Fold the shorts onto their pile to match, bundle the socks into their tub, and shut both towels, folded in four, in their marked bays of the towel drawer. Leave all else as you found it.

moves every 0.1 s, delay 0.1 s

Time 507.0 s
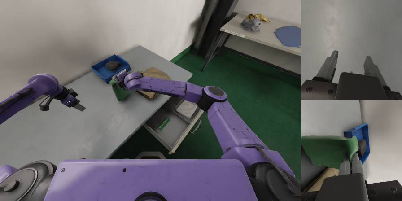C557 R452619360438554557459416536007e567589309 L397633325508599507573499431060e369572240 E500557

R527512479499499498500e528509495
R528511478499500498500e529508494
R528512479499500498500e528507493
R527514479e527508492
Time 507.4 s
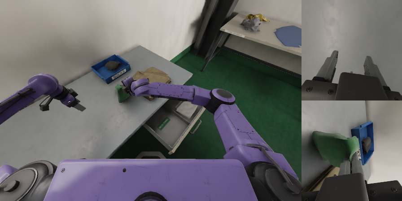C557 R461623353439556556457417537007e577592307 L396633325508599507573499431060e369572240 E500557

R525517480499500498500e526509491
R524520481499500498500
R523522481498500498500
R522523482
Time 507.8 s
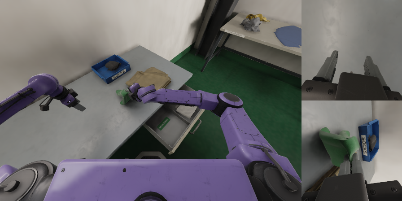C557 R469629347440558555456419538007e585595304 L396633325508599507573499431060e369572240 E500557

R521524482498499498500
R519525483
R518526484499500498500e516511489
R517527486499500498500e514513488
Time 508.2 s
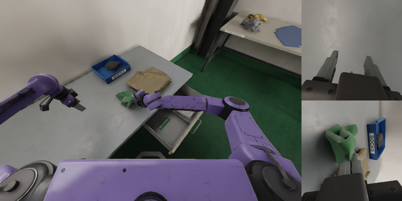C557 R476638341441560554455420539007e591598301 L396633325508599507573499431060e369572240 E500557

R515526488499500498500e512512489
R514527489498500498500e511510490
R513527490e509510490
R512527490498500498500e508510491
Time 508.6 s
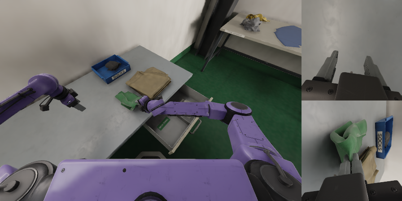C557 R481646337442562553454421541007e595602297 L396633325508599507573499431060e369572240 E500557

R510527490
R509528492499500498500
R507527493499500498500
R505519496
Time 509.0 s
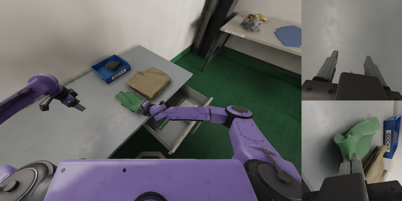C557 R484655335443563553452423542007e597605295 L396633325508599507573499431060e369572240 E500557

hold
hold
R500501499
hold
hold
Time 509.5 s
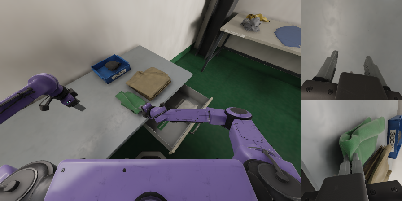C557 R484658334444564552452423542007e597606294 L396633325508599507573499431060e369572240 E500557

R500500500
R500500500500500500503
R500499501
R500499501500500500509
R500498501
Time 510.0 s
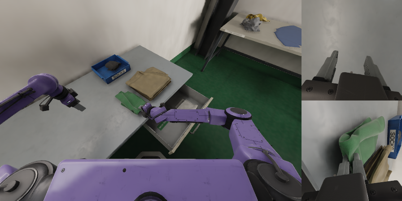C557 R484658334444564552452423542020e597606294 L396633325508599507573499431060e369572240 E500557

R500499501
hold
R500499500500500500510
R500499500
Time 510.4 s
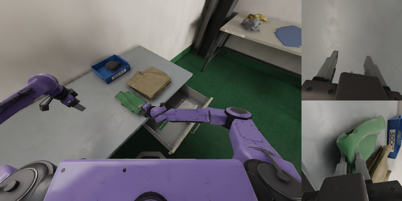C557 R484657334444564552452423542030e597606294 L397633325508599507573499431060e369572240 E500557

hold
hold
R503498497500500500503
R507495493
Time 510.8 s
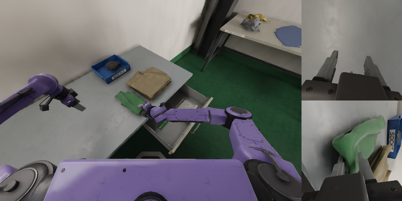C557 R484657334444564552452423542033e597606294 L397633325508599507573499431060e369572240 E500557

R511492489500500500503
R514489487
R514488486500499500503
R514487487
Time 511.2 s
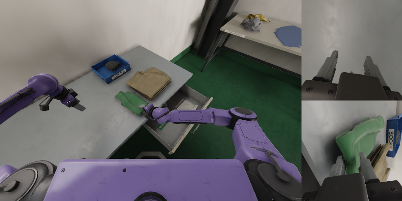C557 R488654330444564552452423542039e602604292 L396633325508599507573499431060e369572240 E500557

R514487488497501500504e514493493
R515486490494504499500e512492495
R518484494490508498504e510489498
R522482498486510497500e509483501
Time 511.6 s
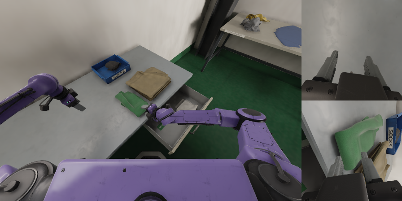C557 R493649327446567551453426548047e606602291 L396633325508599507573499431060e369572240 E500557

R525480502484511496504
R528479504483512496500
R530478508483512496503
R531477511482512496500
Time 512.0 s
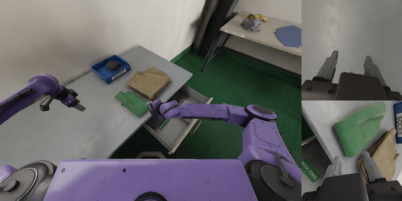C557 R502643328455578544458438566054e610594291 L397633325508599507573499431060e369572240 E500557

R532477514482512496504e510476500
R532478515482513496500
R532479515482513497504
R530480514483513497500
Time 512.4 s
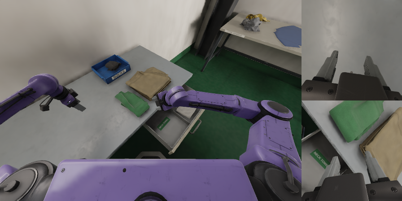C557 R513635332464587533466455582062e613586291 L397633325508599507573499431060e369572240 E500557

R529482515483514497500
R527483515484515498500
R527485516485515498505
R526486518485516499500
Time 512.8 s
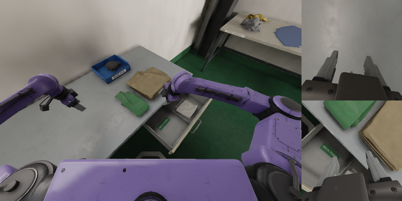C557 R522629337471593522479472594067e614580291 L397633325508599507573499431060e369572240 E500557

R526487519485516499503e499491502
R526488520485516499500
R522490516488513499500
R514494510
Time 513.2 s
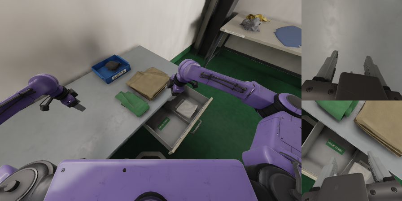C557 R530625343475596511497488599070e614577292 L396633325508599507573499431060e369572240 E500557

hold
hold
hold
L515501507498500501504
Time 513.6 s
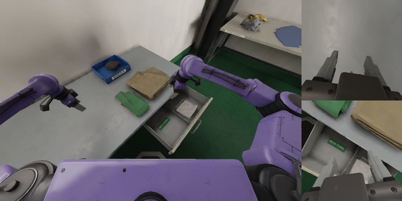C557 R531625344476597509499490600070e614576292 L396633325508599507573499431060e369572240 E500557

L530503514497500502508
L542505521496500504500
L544506523496500504504
L545506524495500504500e514518552
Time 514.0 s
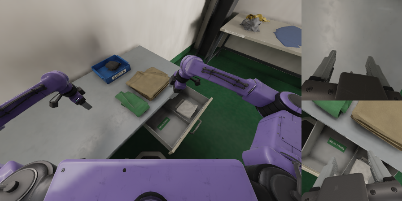C557 R531625344476597509499490600070e614576292 L407635331504600503573499431072e370575252 E500557

L545506523495500504504
L546505523496500504500
L545505523496500504504
L545505524496500504500
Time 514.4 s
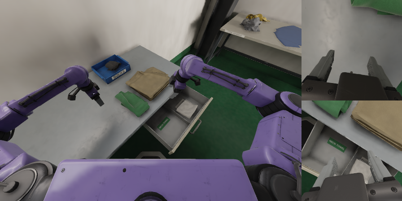C557 R531624344476597509499490600070e614576292 L422636339500600497573498431080e376580269 E500557

L543506523496500504500e529509545
L531504517
hold
L505501502
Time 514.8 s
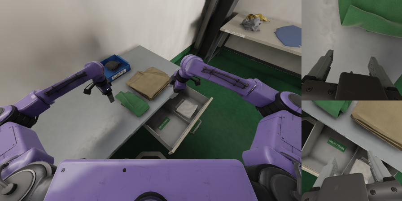C557 R531625344476597509499490600070e613576292 L433638345496600493573498432080e384582281 E500557

hold
hold
hold
L502502510502494499494
